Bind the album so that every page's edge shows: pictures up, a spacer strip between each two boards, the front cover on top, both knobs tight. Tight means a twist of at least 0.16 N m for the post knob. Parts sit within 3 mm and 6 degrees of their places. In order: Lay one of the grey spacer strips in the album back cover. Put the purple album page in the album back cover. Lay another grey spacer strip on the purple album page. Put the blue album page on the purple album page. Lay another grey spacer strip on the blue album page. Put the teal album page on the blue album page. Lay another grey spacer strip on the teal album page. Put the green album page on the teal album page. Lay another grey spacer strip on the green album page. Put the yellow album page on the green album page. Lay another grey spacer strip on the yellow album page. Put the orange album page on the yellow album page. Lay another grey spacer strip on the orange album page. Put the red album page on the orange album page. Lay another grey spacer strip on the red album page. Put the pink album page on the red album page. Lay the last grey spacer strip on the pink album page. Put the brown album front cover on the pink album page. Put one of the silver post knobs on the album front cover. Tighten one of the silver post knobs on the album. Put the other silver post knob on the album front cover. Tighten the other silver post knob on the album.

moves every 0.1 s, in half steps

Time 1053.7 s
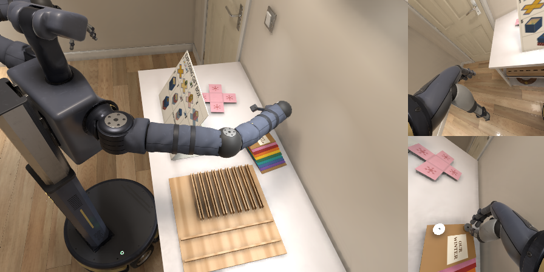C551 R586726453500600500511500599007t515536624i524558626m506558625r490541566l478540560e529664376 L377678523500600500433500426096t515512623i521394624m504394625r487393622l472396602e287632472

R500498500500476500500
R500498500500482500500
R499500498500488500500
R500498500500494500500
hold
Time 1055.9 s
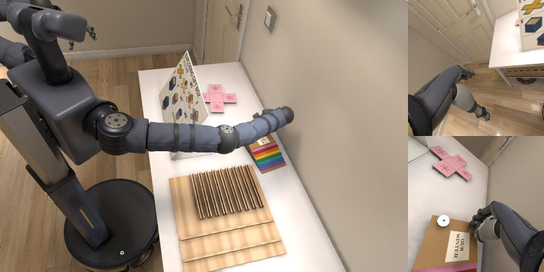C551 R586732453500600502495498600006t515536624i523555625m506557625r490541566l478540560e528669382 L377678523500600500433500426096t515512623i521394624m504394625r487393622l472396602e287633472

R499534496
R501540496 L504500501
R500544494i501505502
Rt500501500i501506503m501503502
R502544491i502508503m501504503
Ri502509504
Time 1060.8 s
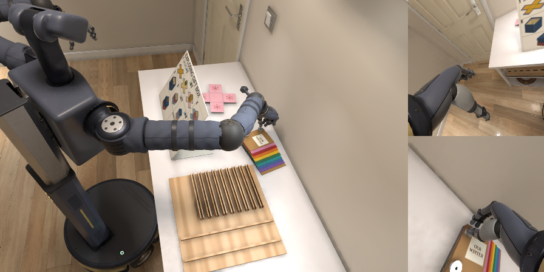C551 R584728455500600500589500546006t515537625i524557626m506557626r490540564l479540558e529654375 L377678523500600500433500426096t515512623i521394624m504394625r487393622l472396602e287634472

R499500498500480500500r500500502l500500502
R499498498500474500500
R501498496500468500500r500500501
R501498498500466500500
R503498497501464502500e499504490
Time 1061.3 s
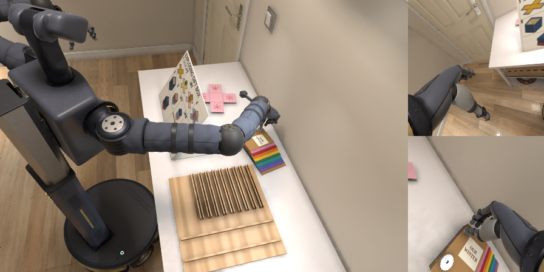C551 R584728454500600499573500568006t515537625i524557626m506557626r490540566l479540559e529655371 L377678523500600500433500426096t515512623i521394624m504394625r487393622l472396602e287634472

R503496497501464502500
R503496495502462499500
R501498496502462499500
R501496496500462500500
R501496496500462500500
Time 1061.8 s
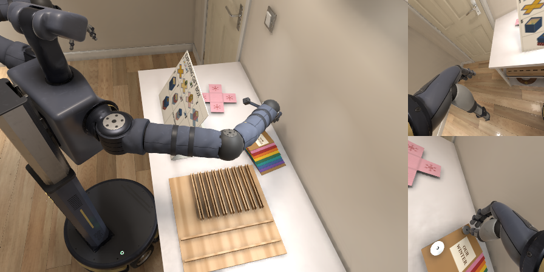C551 R585727453500600500546500589006t515537625i524557626m506557626r490540566l479540559e529659370 L377678523500600500433500426096t515512623i521394624m504394625r487393622l472396602e287633472

R499496498500462500500
R499496498499462498500
R499496498499464498500
R501498496500464500500
R501498498500466500500
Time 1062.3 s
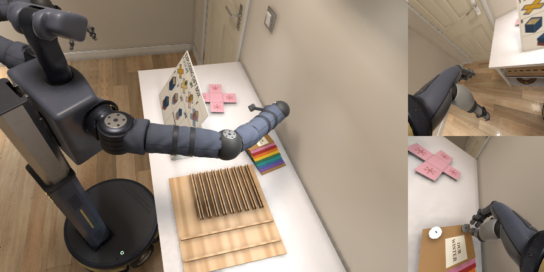C551 R585726452500600500513500599006t515537625i524557626m506557626r490540566l479540559e529663373 L377678523500600500433500426096t515512623i521394624m504394625r487393622l472396602e287633472

R499498498500472500500
R501498498500478500500
R501500498500482500500
R501500498500488500500
R500498500500492500500
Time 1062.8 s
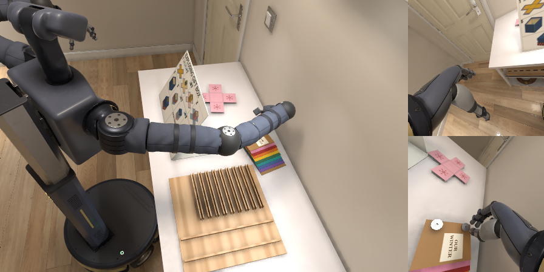C551 R585726452500600500496500600006t515537625i524557626m506557626r490540566l479540559e529666379 L377678523500600500433500426096t515512623i521394624m504394625r487393622l472396602e287633472

hold
hold
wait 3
R495508497
R489514497
R487518500e501500489
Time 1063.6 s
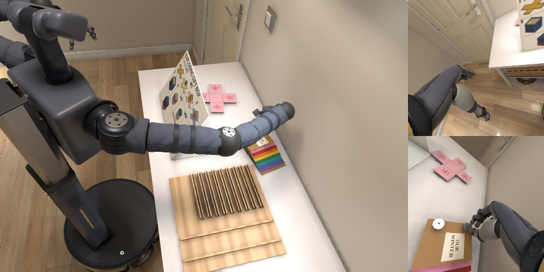C551 R584727452500600500495500600006t515537625i524557626m506557626r490540566l479540559e529666378 L377678523500600500433500426096t515512623i521394624m504394625r487393622l472396602e287633472

R492518500
R494516502
R499514502
R501512502
R502512499
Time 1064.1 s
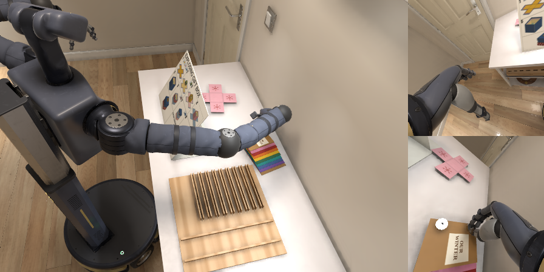C551 R583731452500600500496500600006t515537625i524557626m506557626r490540566l479540559e529667378 L377678523500600500433500426096t515512623i521394624m504394625r487393622l472396602e287633472

R501512498
R501512498
R501518496i500501500
R503524495
R504528493i500502500
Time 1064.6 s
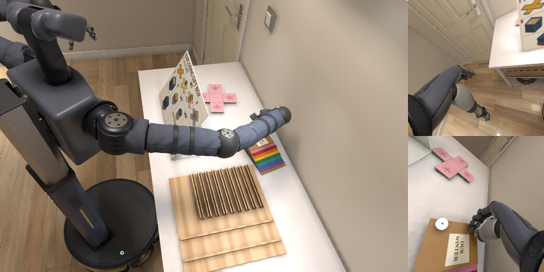C551 R583732452500600502496498600005t515537625i524556625m506556625r490540566l479540559e529669378 L376678523500600500433500426096t515512623i521394624m504394625r487393622l472396602e287633472

R503534491m501502500
R505540488i500503501
R505544488i500504501
R506544486m500502501 L511500501
Rt501499500i500504502
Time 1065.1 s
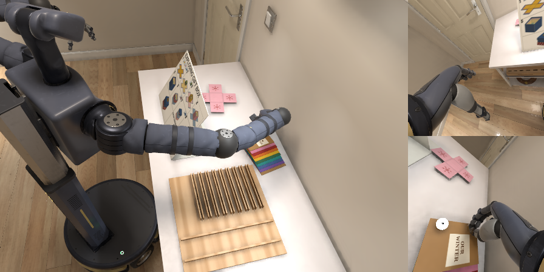C551 R583732452501600503496497600005t514537624i523557624m507557624r490540566l479540559e528669378 L376678523500600500433500426096t515512623i521394624m504394625r487393622l472396602e287633472

Rm500502502
Rt501498500
R507544488492502502500
R507546488492516502500m500503502
R507546488492532500500t502498500i501505503
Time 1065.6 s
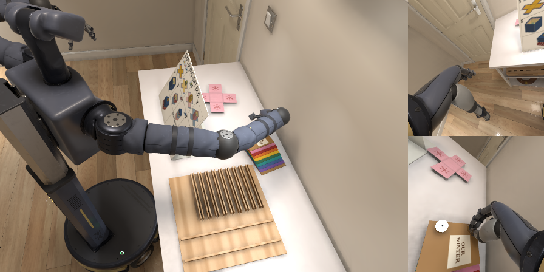C551 R583732452500600503503497600005t514536624i523555624m506557624r490540566l479540559e529669377 L376678523500600500433500426096t515512623i521394624m504394625r487393622l472396602e287633472

R504546486494538500500e502490464
R505546488494540502500i501507503 L511498501
R505548490492540502500t500500501i502509502m500503502
R505548490492538502500t499501500i502510503 L509500502
R505548488494524502500i502512503
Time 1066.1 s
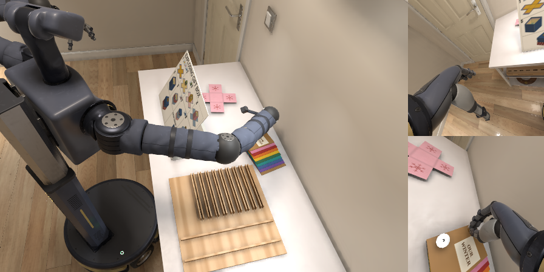C551 R582732453502600503536497593006t514535624i523553624m507559625r490540566l479540559e529664369 L375678523500600500433500426096t515512623i521394624m504394625r487393622l472396602e287632472

Ri502512504
R507546488493502504500t501502500i502514503
Ri502515504m500501503
hold
Rt502502500i503515504m499500503
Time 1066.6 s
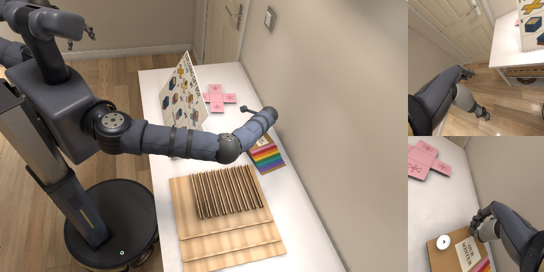C551 R582732453502600503538497592006t514536624i523555625m507559625r490540566l479540559e529663369 L376678522500600500433500426096t515512623i521394624m504394625r487393622l472396602e287632472

R506548486499500502500
R506548486502502499500i503515503
R506548486500512500500i500497499
R506548486497522503500i498490498
R505548488495526506500t502503500i498490498e501486504
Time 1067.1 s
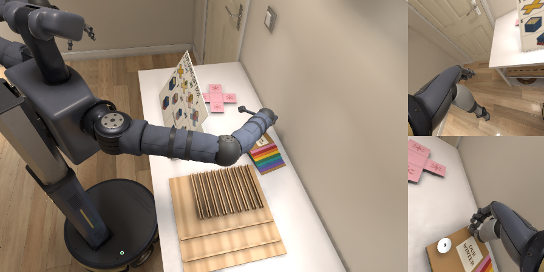C551 R582732453504600507547492588010t513535625i524561627m506558625r490540566l479540559e529662366 L375678522500600500433500426096t515512623i521394624m504394625r487393622l472396602e287632472

R505550488495528504500
R505550488495528504500t504503499
R505550488495526506500t505504499m500501502
R505550488495518506500t506503499 L513500502
hold
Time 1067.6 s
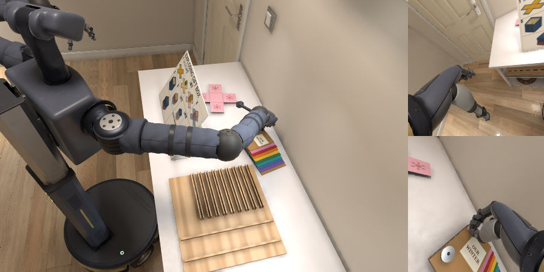C551 R583732453505600506563492577008t512535624i524558626m507558625r490540566l479540559e529657367 L376678523500600500433500426096t515512623i521394624m504394625r487393622l472396602e287633472

Rt507504499
Rt508505499
R502550487493504506500t509505500
R502550487493518506500t509506500
R500552487493532506500t510506500
R500552487495540506500
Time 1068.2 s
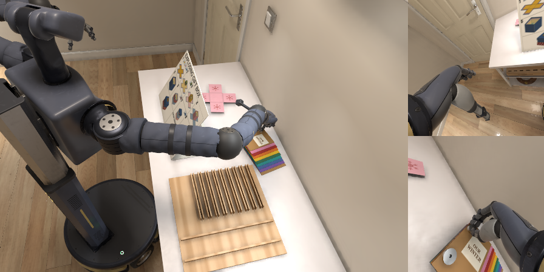C551 R583732453505600505571493570007t512536625i524558626m507558625r490540566l479540559e529655368 L376678522500600500433500426096t515512623i521394624m504394625r487393622l472396602e287632472

R500552487495540506500t511505499
R500552487495528506500t512504499
hold
Rt512504499
R500552487t513504499m499499502
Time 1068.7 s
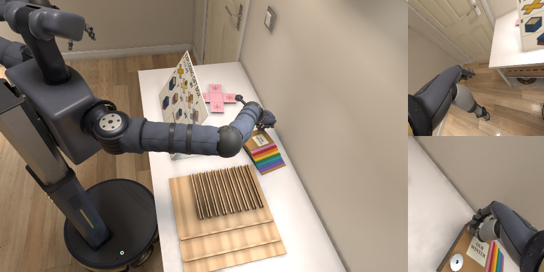C551 R583732453506600505583492556007t513537624i524558626m507559625r490540566l479540559e529655370 L376678523500600500433500426096t515512623i521394624m504394625r487393622l472396602e287632472

hold
R500556487t513504499
R500558487t513503499m499499502e500510513
R499562488t513503499m499499502
R499564488
Rt514503499
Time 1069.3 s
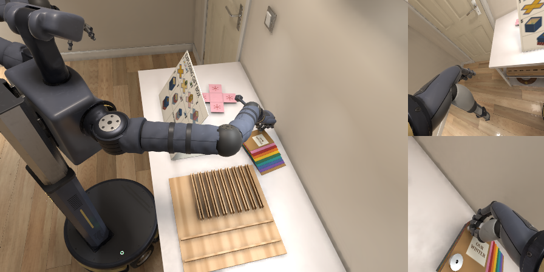C551 R583732453507600505583492556007t514537624i524558626m506558625r490540566l479540559e529655370 L375678522500600500433500426096t515512623i521394624m504394625r487393622l472396602e287633472

hold
hold
R499564488494514508500t515503499
R499564488496528507500
R499564488496534507500
R497564490496534507500
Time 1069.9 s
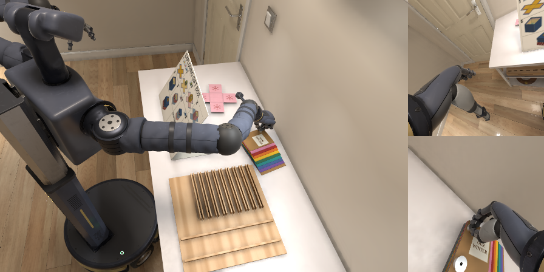C551 R583732452507600504591492541007t514536624i524558626m506558625r490540566l479540559e529655372 L375678522501600500433500426096t515512623i521394624m504394625r487393622l472396602e287633472

R498564492496534507500t516503500m499499503
R498564492496532507500
R497564490496522507500t517503500
Rt517503499
Rt517503499
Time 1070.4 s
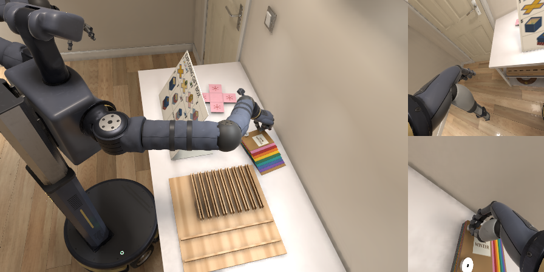C551 R583732452508600503597492525006t515536624i524558626m506558625r490540566l479540559e529656375 L375678522501600500433500426096t515512623i521394624m504394625r487393622l472396602e287633472

hold
hold
R498556494m500500503
R499548496
R499540498t515502499
R498532499e500502508
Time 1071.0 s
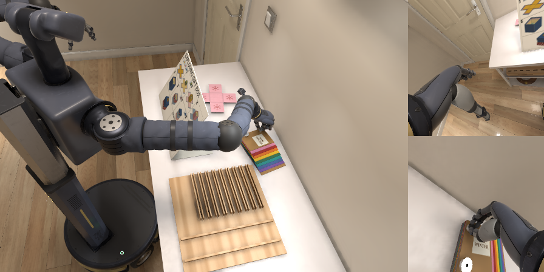C551 R583732452507600502597493524006t522536625i524558626m506556625r490540566l479540559e529656375 L376678522500600500433500426096t515512623i521394624m504394625r487393622l472396602e287633472

R498524499
R494516500t495500501m501503503
R494506500t488498501m501504503
R494500502t487498501m501504502
R499494502t491499500m501503501
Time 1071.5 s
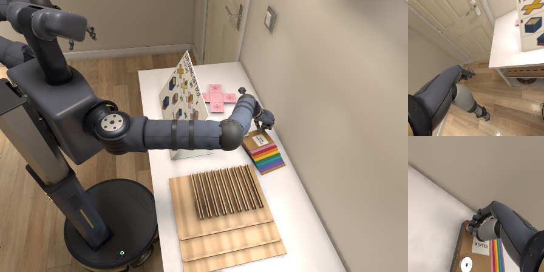C551 R583731452505600501597495524006t520537625i524558626m506557627r490540566l479540559e529654376 L377678523500600500433500426096t515512623i521394624m504394625r487393622l472396602e287633472

R501490502m501503500
R500486500m500500499
R499484498m499499498 L499500498
hold
Rm500499499 L502502499
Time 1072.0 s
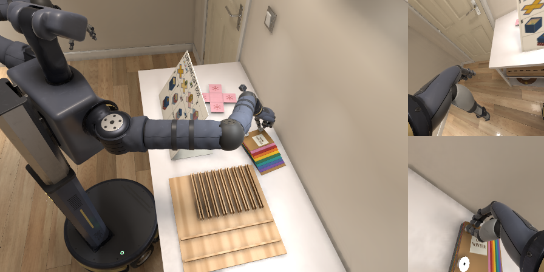C551 R583728452505600501597495524006t516537624i524558626m506558626r490540566l479540559e529653375 L377678523500600500433500426096t515512623i521394624m504394625r487393622l472396602e287633472

hold
hold
R500500500
R499500502 L498500501
R498500501t499492500i500508500m500508500
R496500499498498501500t499483500i500516500m500516500
